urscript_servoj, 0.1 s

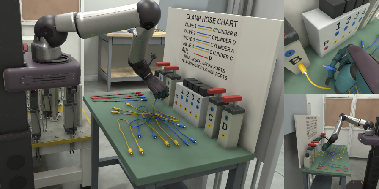R joints 31 76 52 105 52 -63 -11, 596 36 932, 38 31 -87, 41 -90 -14, 1, tips 17 35 106, 19 57 109, 7 45 63, -10 42 56, -22 41 52. Torso joints 845. Base. Camera -162 -1027 1393, 49 81 -33, 86 -50 7
servoj([0.5480, 1.3252, 0.9110, 1.8301, 0.9077, -1.0969, -0.1968])
rq_move(252)
set_thumb([0.017, 0.035, 0.106])
set_index([0.019, 0.057, 0.109])
set_middle([0.007, 0.045, 0.063])
set_ring([-0.010, 0.042, 0.056])
set_little([-0.022, 0.041, 0.052])
set_torso([0.845])
set_base([0.000, 0.000, 0.0000])

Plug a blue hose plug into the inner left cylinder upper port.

servoj([0.6449, 1.3253, 1.0649, 1.8127, 1.1683, -1.0562, -0.1692])
rq_move(254)
set_thumb([0.021, 0.060, 0.088])
set_index([0.025, 0.032, 0.089])
set_ring([-0.010, 0.044, 0.055])
set_little([-0.022, 0.042, 0.051])
set_base([0.000, 0.000, 0.0001])
